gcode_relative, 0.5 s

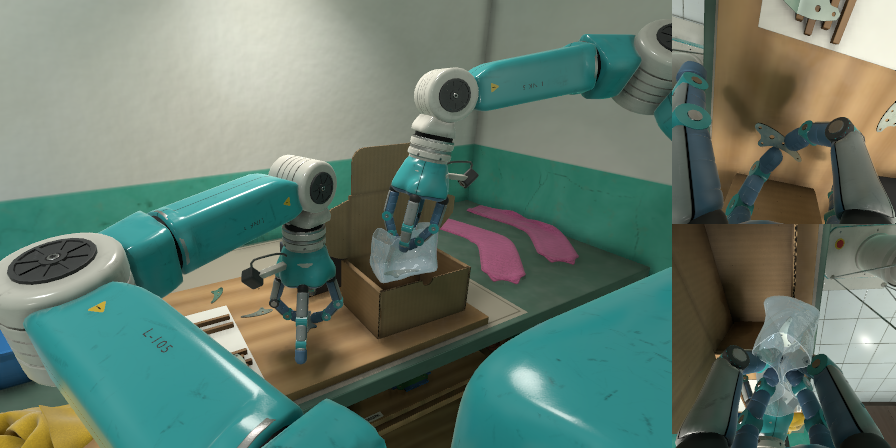R 442 -3 167, 3 20 -98, -68 72 13, 7, tips 0 -12 121, 4 0 121, 0 9 123, -10 0 124. L 476 148 57, 0 0 -100, 50 87 0, 8, tips 0 10 111, 85 0 117, 0 -12 111, -84 0 118. Base. Camera 3 352 415, 82 -44 -37, -47 -88 0

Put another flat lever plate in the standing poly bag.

T1 G91 G1 X6.9 Y86.7 Z1.9 A0.0 B0.0 C0.0 S0.0
T2 G91 G1 X-0.3 Y83.8 Z49.2 A-0.1 B-0.1 C-9.1 S0.0
T2 M100 (index) -3.2 0.0 2.4
